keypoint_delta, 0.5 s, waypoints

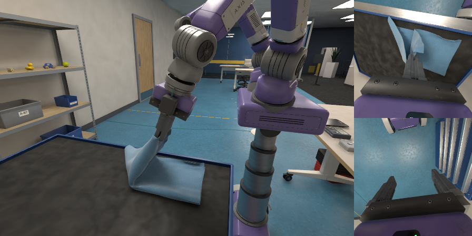R 29 107 889, 0 100 0, -30 0 -96, 94. L -40 196 408, -34 94 10, 89 35 -27, 3. Camera 1277, 0 35 94, 100 0 0

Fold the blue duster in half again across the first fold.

R500500500 L587548473464486511460474512
